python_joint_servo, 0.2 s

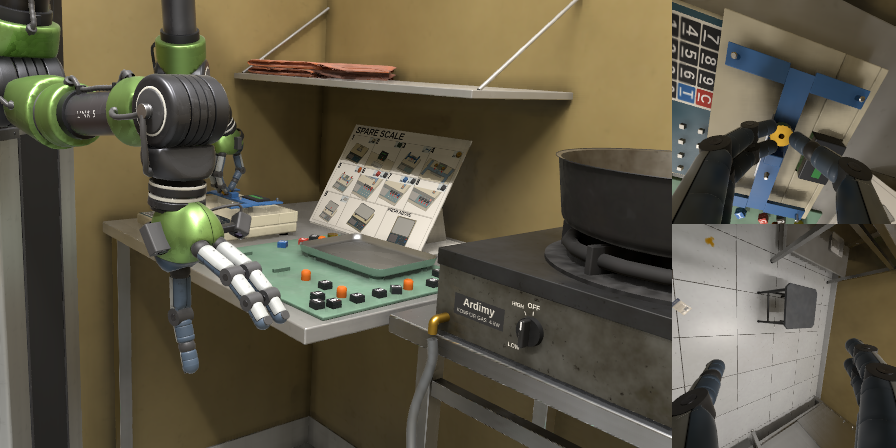R joints 35 -22 118 0 -100 0, 335 -397 148, 48 -34 -81, 66 -47 59, 126, tips 0 -75 146, 12 74 147, -12 74 147. L joints 97 11 78 28 -58 133, 63 729 104, 0 0 -100, 52 85 0, 12, tips 0 14 144, 12 -16 146, -12 -14 146. Torso joints 843. Base. Camera 498 -1076 423, -8 97 -21, 99 9 5
right.servo_j([0.608, -0.388, 2.058, 0.002, -1.743, 0.007])
right.gripper.move(0.126)
right.move_thumb(0.000, -0.075, 0.146)
right.move_index(0.012, 0.074, 0.147)
right.move_middle(-0.012, 0.074, 0.147)
left.servo_j([1.692, 0.190, 1.353, 0.491, -1.015, 2.317])
left.gripper.move(0.012)
left.move_thumb(0.000, 0.014, 0.144)
left.move_index(0.012, -0.016, 0.146)
left.move_middle(-0.012, -0.014, 0.146)
torso.move(0.843)
base.move(0.000, 0.000, 0.000)

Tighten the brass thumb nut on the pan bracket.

right.servo_j([0.605, -0.389, 2.059, 0.002, -1.743, 0.009])
left.servo_j([1.692, 0.191, 1.350, 0.491, -1.015, 2.317])
left.gripper.move(0.000)
left.move_thumb(0.000, -0.004, 0.135)
left.move_index(0.012, 0.003, 0.139)
left.move_middle(-0.012, 0.001, 0.140)
